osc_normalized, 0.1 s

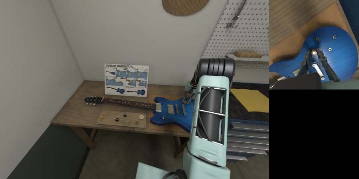R 629 -122 78, 0 0 -100, -16 -99 0, 22. Base. Head 15 42. Camera 1 157 688, 72 19 -67, 26 -97 0

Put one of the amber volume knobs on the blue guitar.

[0.000, 0.000, -0.008, 0.000, 0.000, 0.000, 0.82, 0.000, 0.000, 0.000, 0.000, 0.000]
